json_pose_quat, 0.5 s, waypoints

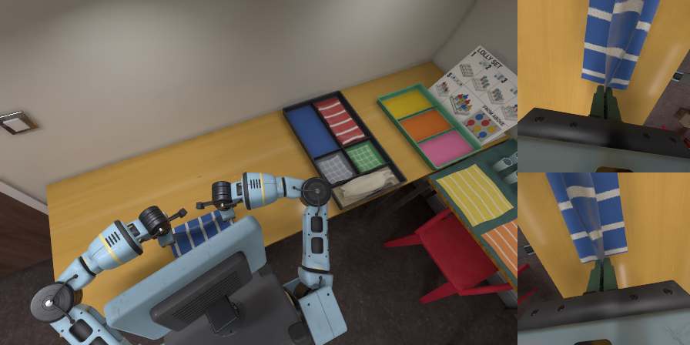R 494 -112 904, 2 0 -100, 100 0 2, 3. L 492 115 906, 2 0 -100, -100 0 -2, 3. Base. Camera 133 -51 1943, 41 -22 -89, -41 -91 4
{"right": {"position": [0.494, -0.112, 0.904], "rotation": [0.006, 0.707, 0.707, 0.008], "gripper": 0.003}, "left": {"position": [0.492, 0.115, 0.906], "rotation": [0.007, -0.708, 0.706, -0.007], "gripper": 0.003}, "base": [0.000, 0.000, 0.000]}

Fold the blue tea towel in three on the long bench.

{"right": {"position": [0.514, -0.113, 0.885], "rotation": [-0.078, 0.703, 0.703, -0.077], "gripper": 0.000}, "left": {"position": [0.509, 0.116, 0.886], "rotation": [-0.077, -0.703, 0.702, 0.077], "gripper": 0.000}}
